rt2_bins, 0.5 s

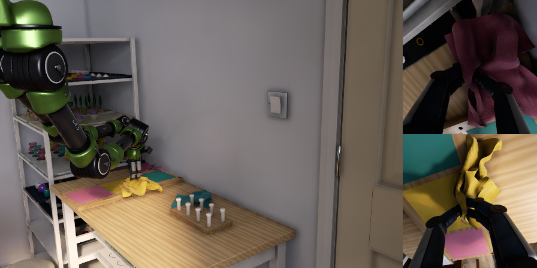R 537 171 845, -1 0 -100, -14 -99 1, 0, tips 0 -14 148, 12 -4 141, -12 -2 143. L 684 448 800, 0 17 -98, 82 -57 -10, 0, tips 0 7 145, 12 -3 145, -12 -2 146. Base. Camera -204 -1303 1383, 59 78 -21, 80 -60 -3

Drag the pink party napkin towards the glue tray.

0 133 136 128 128 128 128 255 128 128 128 128 128 128 128 128 128 128 128 128 128 128 128 255 128 128 128 128 128 128 128 128 128 128 128 128
